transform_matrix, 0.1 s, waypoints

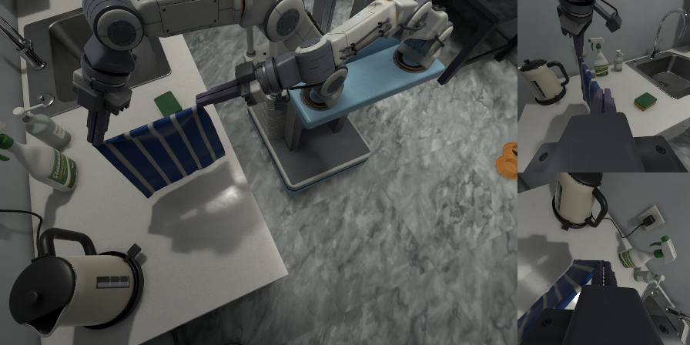R 370 -790 1192, 9 -62 -78, -69 -60 40, 2. L 362 -563 1180, -31 -90 -32, -95 32 0, 2. Camera 754 -575 1630, -38 11 -92, 39 92 -5
right matrix: 0.717 -0.691 0.094 0.370 -0.501 -0.604 -0.619 -0.790 0.485 0.396 -0.780 1.192; gripper: 0.002
left matrix: -0.106 -0.946 -0.307 0.362 -0.300 0.325 -0.897 -0.563 0.948 -0.003 -0.318 1.180; gripper: 0.002

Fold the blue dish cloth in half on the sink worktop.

right matrix: 0.716 -0.691 0.099 0.370 -0.500 -0.606 -0.618 -0.791 0.488 0.393 -0.780 1.192; gripper: 0.005
left matrix: -0.099 -0.950 -0.295 0.363 -0.305 0.311 -0.900 -0.562 0.947 0.001 -0.321 1.180
